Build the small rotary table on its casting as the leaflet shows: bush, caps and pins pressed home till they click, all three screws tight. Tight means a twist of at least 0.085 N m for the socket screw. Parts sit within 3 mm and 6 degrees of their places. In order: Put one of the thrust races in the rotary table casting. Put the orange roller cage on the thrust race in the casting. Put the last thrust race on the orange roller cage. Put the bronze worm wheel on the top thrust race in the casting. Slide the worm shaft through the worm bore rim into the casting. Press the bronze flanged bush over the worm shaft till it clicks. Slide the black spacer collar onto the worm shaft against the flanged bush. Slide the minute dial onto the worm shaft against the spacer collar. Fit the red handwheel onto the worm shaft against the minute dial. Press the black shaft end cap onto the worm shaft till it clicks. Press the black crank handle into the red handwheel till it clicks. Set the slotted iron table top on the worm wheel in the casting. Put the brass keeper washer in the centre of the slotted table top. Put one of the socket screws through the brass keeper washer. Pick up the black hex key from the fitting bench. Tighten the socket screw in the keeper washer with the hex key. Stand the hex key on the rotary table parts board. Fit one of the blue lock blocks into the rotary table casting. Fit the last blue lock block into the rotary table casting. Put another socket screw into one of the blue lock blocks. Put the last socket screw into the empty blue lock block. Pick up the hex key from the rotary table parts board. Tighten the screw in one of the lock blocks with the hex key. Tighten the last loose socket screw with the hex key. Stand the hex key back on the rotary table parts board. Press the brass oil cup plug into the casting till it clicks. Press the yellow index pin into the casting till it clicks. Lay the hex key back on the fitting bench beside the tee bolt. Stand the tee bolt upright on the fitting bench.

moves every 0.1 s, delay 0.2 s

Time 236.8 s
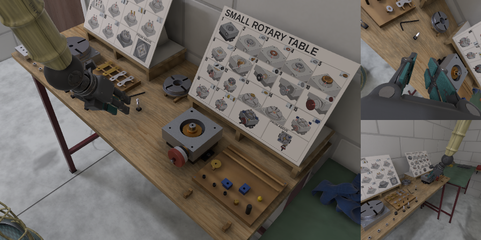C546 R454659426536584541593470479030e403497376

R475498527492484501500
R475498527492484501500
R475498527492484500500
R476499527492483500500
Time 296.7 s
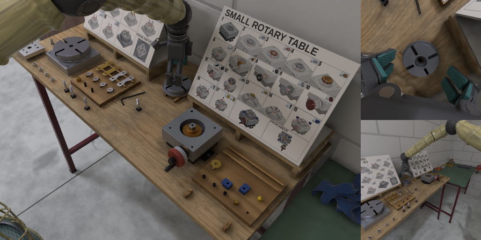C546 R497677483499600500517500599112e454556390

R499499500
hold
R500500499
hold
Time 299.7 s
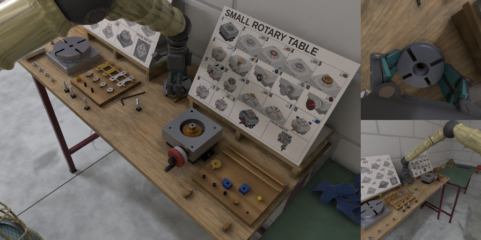C546 R497687483499600500517500599097e455561393

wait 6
R499498500
R499497500
R499495500
R499493501
R499491501
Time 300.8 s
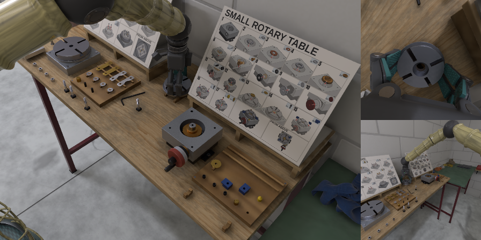C546 R497687483499600500517500599097e455561393

R500489500
R500490499e501496495
R499488499
hold
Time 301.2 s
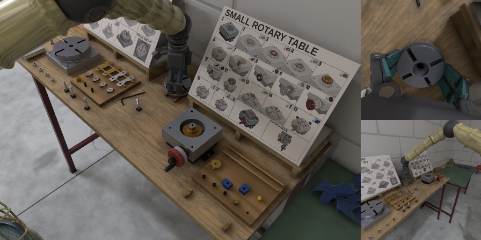C546 R497686483499600500517500599097e455560392

R498493501
hold
hold
hold
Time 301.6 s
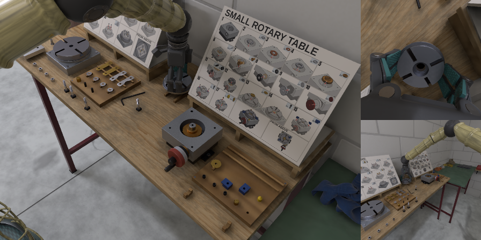C546 R497684483499600500517500599097e455559391

hold
hold
hold
R499495499
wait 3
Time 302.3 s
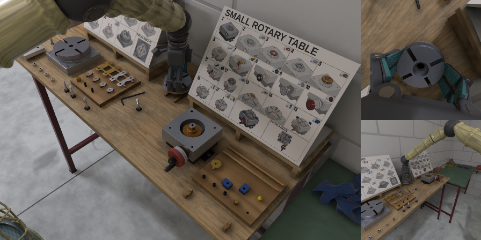C546 R497684483499600500517500599097e455559391

hold
R499496500
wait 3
R498492500
R498487499
R497479498
R497472497
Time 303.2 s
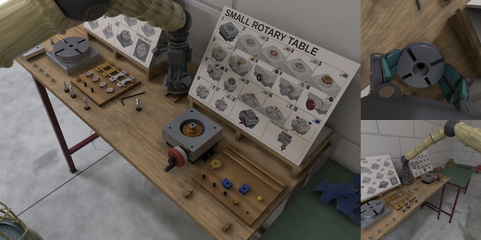C546 R496683483499600500517500599097e455559391

R496469495e497485488
R493470492500499500500
R488474483500498500500
R482476474500498500500e496476472
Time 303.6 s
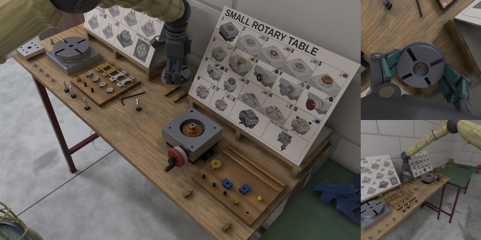C546 R495673481500600500517500599097e454553388

R478481467500497500500
R478485464500497500500
R484489462499497500500e498484465
R492490460499497500500
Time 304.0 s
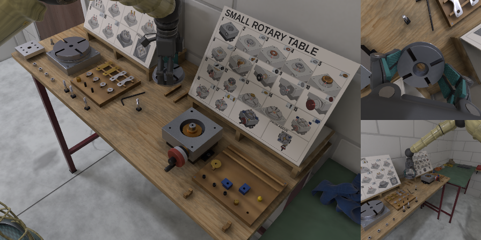C546 R488665469500600501513499599097e452543376

R504493460500497501500
R513495461500497501500
R518496462499497500500e506504465
R519496463499497500500
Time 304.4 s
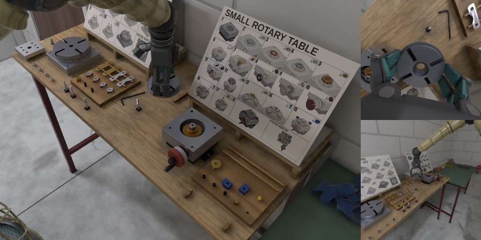C546 R487663452500600501508499600097e452538360

R518496463500497500500
R517497462500497500500
R518496462500497499500e502507466
R518496465499497499500
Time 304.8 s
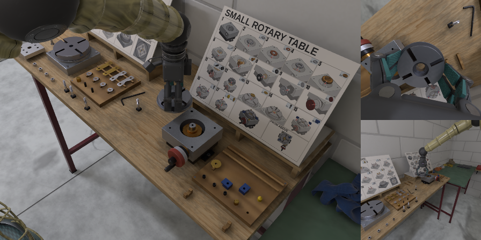C546 R495663435499600500503500600097e454540345

R517497472499498500500
R515498479500499500500
R514499484e503508487
R512500486
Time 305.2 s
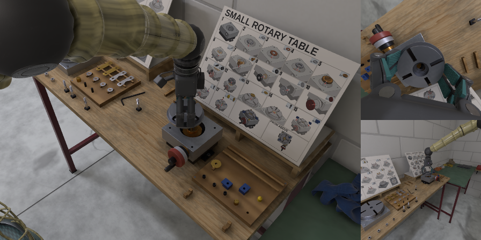C546 R504664421499600500500500600097e455543332

R507502492
R502504497
R499503501
R498499501
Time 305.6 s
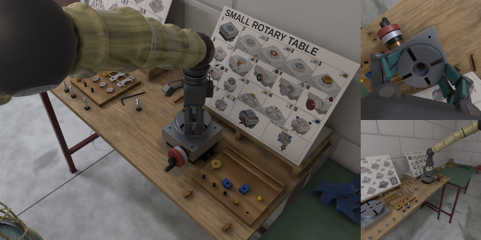C546 R508666416499600500500500600097e456546327

R498496502
R498496501
hold
hold
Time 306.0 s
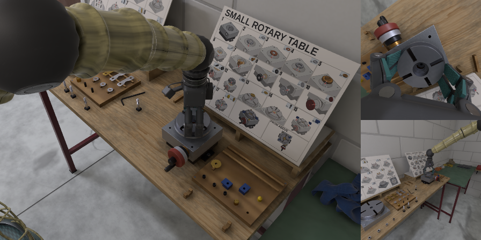C546 R508668417500600500500500600097e456546328

hold
hold
hold
R498495501
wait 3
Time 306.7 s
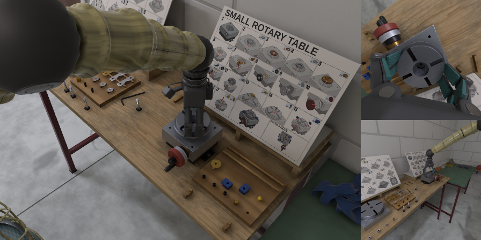C546 R508668417500600500500500600097e456546329

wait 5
R499496500
R499497500
R499498500
R499498500
R498498500
